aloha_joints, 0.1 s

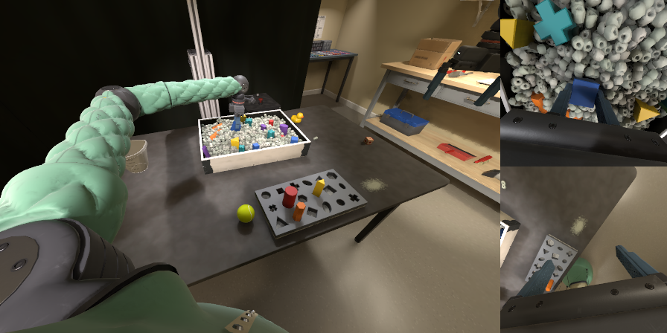R joints 92 45 -66 89 -89 115 -135, 835 -303 399, 0 0 -100, 0 -100 0, 110. L joints 91 51 -95 80 87 -92 -24, 892 459 119, -6 11 -99, -79 -61 -2, 40. Torso joints 571. Base. Head 24 42. Camera 141 35 586, 67 30 -68, 41 -91 0
[1.580, 0.894, -1.651, 1.395, 1.512, -1.599, -0.414, 0.36, 1.605, 0.778, -1.146, 1.562, -1.556, 2.013, -2.351, 1.00, 0.571, 0.000, 0.000, 0.000, 0.423, 0.736]

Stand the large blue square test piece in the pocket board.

[1.587, 0.937, -1.603, 1.425, 1.546, -1.573, -0.427, 0.15, 1.604, 0.778, -1.146, 1.563, -1.556, 2.013, -2.350, 1.00, 0.571, 0.000, 0.000, 0.000, 0.422, 0.736]
